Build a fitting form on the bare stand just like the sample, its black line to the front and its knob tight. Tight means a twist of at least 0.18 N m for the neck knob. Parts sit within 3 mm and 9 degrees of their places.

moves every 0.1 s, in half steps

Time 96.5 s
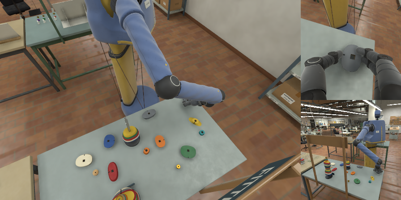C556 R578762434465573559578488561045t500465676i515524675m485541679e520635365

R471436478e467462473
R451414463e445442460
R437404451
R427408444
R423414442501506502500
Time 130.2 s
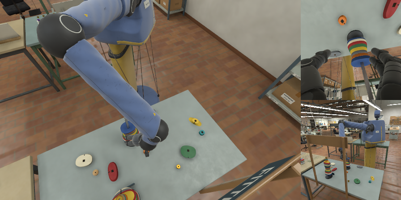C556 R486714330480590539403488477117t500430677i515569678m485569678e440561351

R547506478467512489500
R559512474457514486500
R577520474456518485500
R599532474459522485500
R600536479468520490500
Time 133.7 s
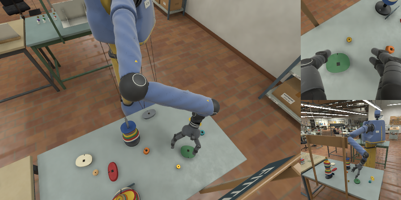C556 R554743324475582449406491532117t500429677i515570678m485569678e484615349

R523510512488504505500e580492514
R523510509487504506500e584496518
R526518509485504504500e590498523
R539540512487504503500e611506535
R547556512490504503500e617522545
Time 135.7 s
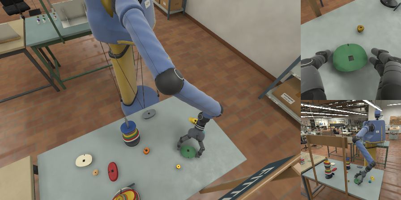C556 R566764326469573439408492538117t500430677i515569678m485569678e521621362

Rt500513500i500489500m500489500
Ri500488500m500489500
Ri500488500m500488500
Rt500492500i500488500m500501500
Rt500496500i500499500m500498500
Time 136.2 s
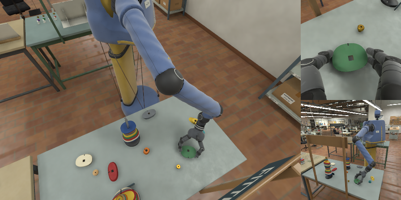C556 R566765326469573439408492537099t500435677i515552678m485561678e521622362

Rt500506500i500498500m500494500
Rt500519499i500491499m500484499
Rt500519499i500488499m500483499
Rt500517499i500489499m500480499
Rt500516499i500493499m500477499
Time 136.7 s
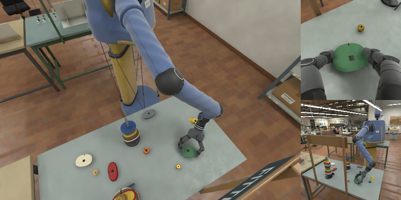C556 R566765326469573439408492537088t500441676i515541677m485561678e521622362

R498494504
R498492504
hold
R497492503
R494480508
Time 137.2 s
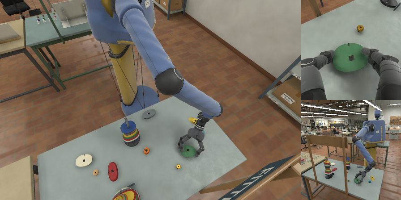C556 R566764326469573439408492537087t500441676i515539677m485561678e520621361

R487468516
R465460540500506500500e489480491
R445458565500512500500e506464495
R432464584500526503500e528462505
R427472590500540503500e547460515
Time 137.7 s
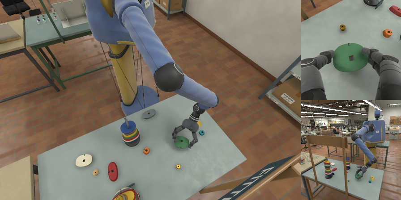C556 R553755342462574444414493550086t500441676i515539677m485561678e520613359

R427480590500554503500e558460522
R430482588501564504500e544470518
R430480588503568503500e519480507
R429480589501570502500e493486495
R431476589501570502500e476494487
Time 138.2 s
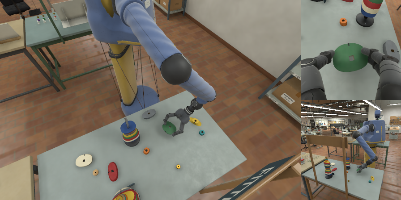C556 R532750366437574475457493590086t500441676i515539677m485561678e525603361

R433472591503570503500e448500476
R436464585503570503500e426496468
R433460582503570503500
R437452580503568500500
R435448575503566500500
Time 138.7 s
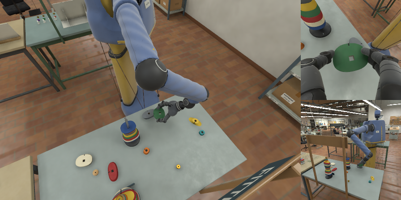C556 R515740390435574518518493598086t500441676i515539677m485561678e501600351

R442444568504560502500
R448440560504556502500
R455438552501554502500
R459436538501550502500
R462434529503548500500
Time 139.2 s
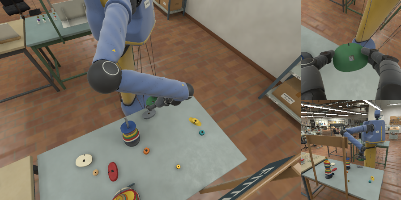C556 R502723404452574547563492577086t500441676i515539677m485561678e461597345

R464434525503546500500
R465432517503544500500
R468430509503544500500
R470428505504542502500
R468418490503542500500
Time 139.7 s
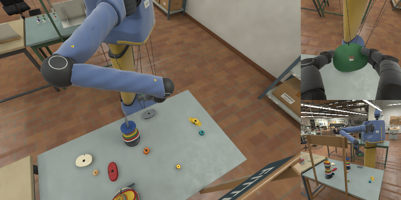C556 R494704407475574563589492545086t500441676i515539677m485561678e419596352

R467408476501542502500
R470418468501532502500
R479442466503516500500
R487454466503508500500e486438509
R489456465501508502500e491438508
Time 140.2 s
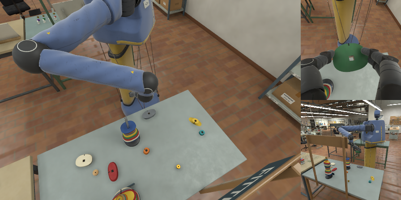C556 R488687398490573567596491525086t500441676i515539677m485561678e396588362

R486456462e497436505
R483464462e504444502
R483472465e510452499
R483474465e510454499
R485474463e514454498
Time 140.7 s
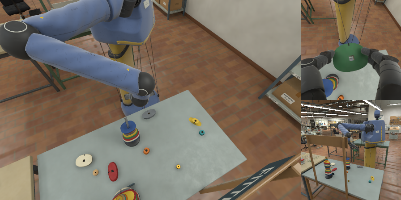C556 R483678386491573568597491523086t500441676i515539677m485561678e396573364

R482474460e516450500
R480478454e520450499
R479480450500502500500e523452499
R477480448e529454497
R473484447e535456494
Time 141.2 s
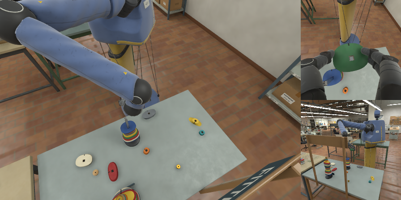C556 R478673372491573568597491522086t500441676i515539677m485561678e400559364

R468488441e539458493
R464490436e543462492
R461494436e546468490
R457502437e548478486
R456510445e545486485
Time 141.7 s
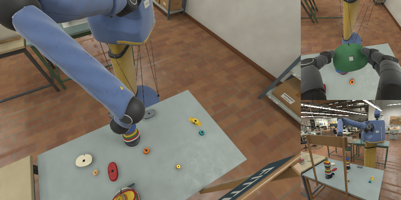C556 R468673353491573568597491522086t500441676i515539677m485561678e410547363

R464510467e535492489
R477506488498498501500e525496492
R487500500
hold
hold
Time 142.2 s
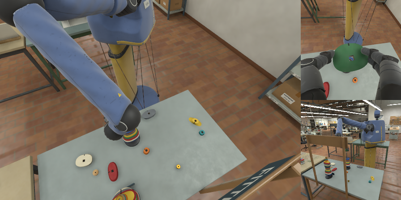C556 R464674350491573568597491523086t500441676i515539677m485561678e414544363

R500498503
hold
hold
R498498504
R498498504
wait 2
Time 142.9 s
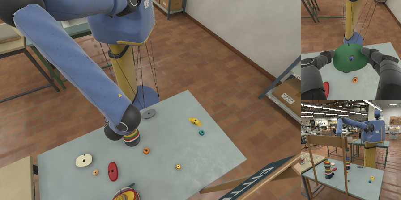C556 R464675350490573568597492523086t500441676i515539677m485561678e414545363

R501502504t500517499m500479499
R501516507502500499500
R501528507
R500532506
R498526504
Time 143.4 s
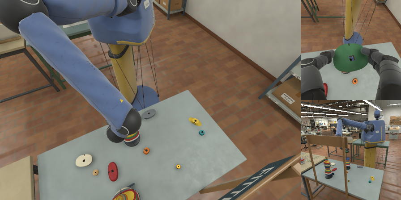C556 R464681350491572569597491523086t500442676i515539677m485562677e415549361

R498516504
R498512504
R498510504
R500510503
R500516503
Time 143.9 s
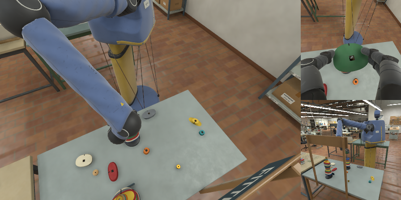C556 R464686350491572568597491523086t500442676i515539677m485562677e415551360

R500524503
R500536503
R498550504
R498564504
R500574503
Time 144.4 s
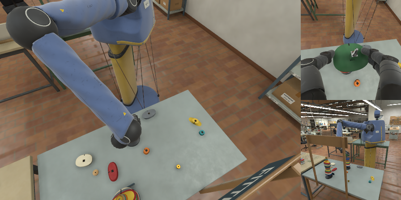C556 R464700350491572569597491523086t500442676i515539677m485562677e418559357

R500572503
R500560503
R498542504499500498500
R498526504
R500512503
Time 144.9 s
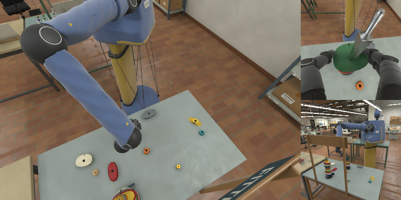C556 R464714350491572569597491523086t500442676i515539677m485562677e421569353

R500504503t500510500m500486500
Rt500502500m500498500
R500498503500500500500t500499500i500501500m500501500
Rt500498500i500503500m500502500
Rt500497500i500505500m500503500
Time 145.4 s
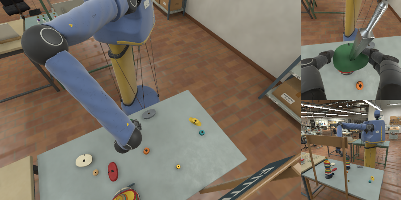C556 R464714350491572569597491522091t500439676i515540677m485565677e422570353

Rt500495500i500510500m500506500
Rt500486500i500526501m500513500
Rt500488500i500526501
Rt500494500i500519500m500504500
Ri500508500m500497500
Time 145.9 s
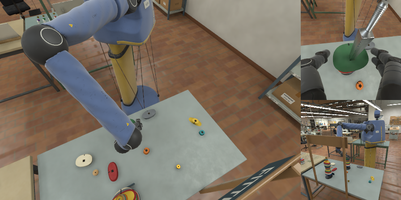C556 R464714350491572569597491522123t500427676i515569678m485576678e422570353

Ri500503500m500495500
hold
Ri500501500
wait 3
R497486490
R494476471
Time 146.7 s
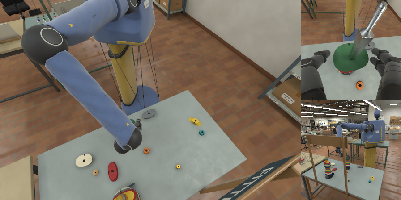C556 R464714349491572569597490523122t500427676i515571678m485572678e422570353

R477468441494500500500e520502493
R454466421490502498500e517490496
R431476422485502497500e504470505
R415494433476502497500
R400508443471502496500
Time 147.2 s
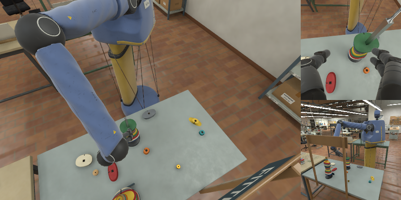C556 R450709329494579561597491522122t500427676i515571678m485572678e421561355

R393520451468502496500
R389534458466504497500
R388546466466504497500
R391556474463504497500
R395560478463506497500
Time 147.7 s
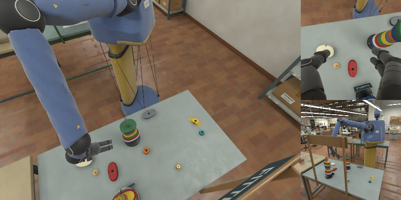C556 R420720316498594535598494521122t500427676i515571678m485572678e408552362

R401566485465506498500
R403572488463504500500
R413582490465504498500
R420590492467506499500e475562495
R434588496476504499500
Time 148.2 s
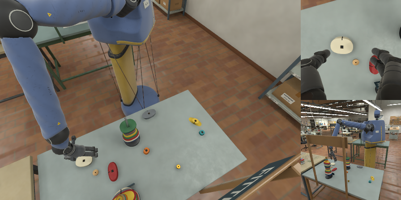C556 R394742311500600507598499517122t500427676i515571678m485572678e398559365

R449578499484502500500
R469562503
R487540503
R497520503
hold
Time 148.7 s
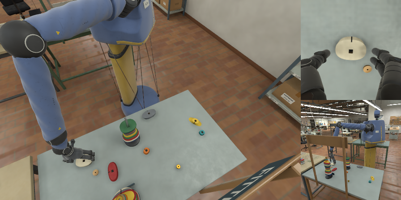C556 R386758309500600500599500517122t500427676i515571678m485572678e400571361

hold
hold
hold
hold
hold
R503496503
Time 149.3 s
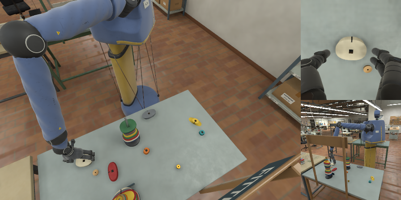C556 R386758310500600500599500517122t500427676i515571678m485572678e401571361

hold
hold
R503510500
R503522500
R504528502
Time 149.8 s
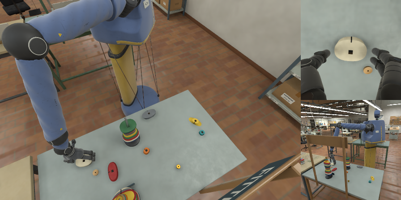C556 R386760310500600500599500517122t500427676i515571678m485572678e402573360

R501524502
R500516503e533530483
R501508504t500504500i500495500m500494500e533526483
Rt500512500i500487500m500486500
Ri500487500m500486500
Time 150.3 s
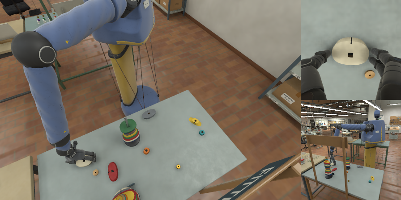C556 R387765309500600500599500517111t500432676i515565678m485565678e406577358

R500498503t500508500i500488500m500488500
Rt500501501i500497501m500496501
Rt500513502i500490501m500489501
Rt500525500i500483500m500482500
Rt500526500i500483500m500482500
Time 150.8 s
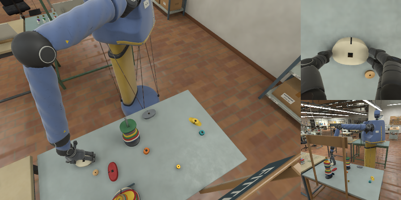C556 R386765310500600500599500517102t500435677i515559678m485560678e406578358

Rt500530498i500477499m500476499
R503496503
R503492503i500477498
R501478502
R502460506
R512430511
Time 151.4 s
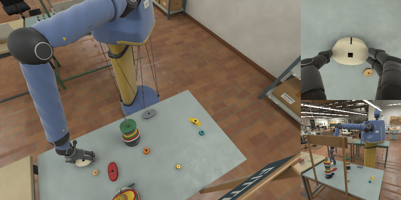C556 R387761310500600500599500517101t500435677i515559678m485559678e404573359

R529402515500498500500
R540390519500494500500
R549388524502492499500
R554392527502490499500
R559394529503490500500e490424535
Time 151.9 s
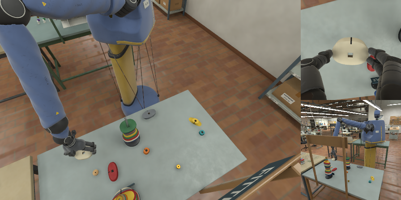C556 R398733315500600499597500523101t500435677i515559678m485559678e397546370

R561396529503488500500
R563398528502488499500
R563398531502490499500
R564398532502488499500
R567402535502488499500
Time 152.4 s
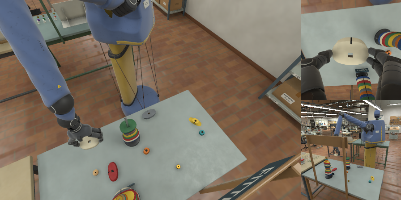C556 R415704324500600499594501533101t500435677i515559678m485559678e396523382

R571404537502490499500
R575410539503490500500
R579416541503488500500
R586424543502488499500
R590432547502490499500
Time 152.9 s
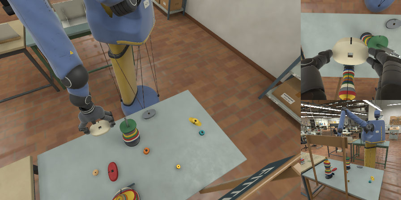C556 R436680335499600499590501544101t500435677i515559678m485559678e401505394

R594446552503494497500
R598460554503496497500
R588482551
R574502545
R553510529
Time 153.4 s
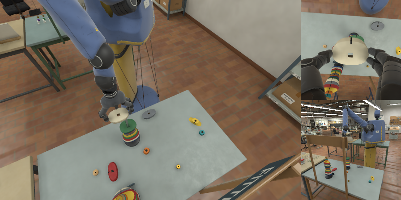C556 R460673348500600500589501547101t500435677i515559678m485559678e406501395

R530510517
R511504509
hold
R500496506
hold
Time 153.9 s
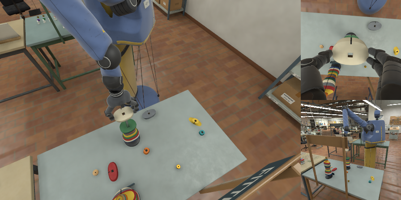C556 R465674350500600500589500547101t500435677i515559678m485559678e407503392

hold
hold
hold
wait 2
R497496503
hold
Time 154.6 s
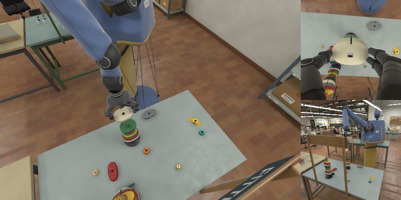C556 R464674350500600500589500547101t500435677i515559678m485559678e407503392

hold
R500498503
R500500503
R503512503497500500500
R505524503
R505528503
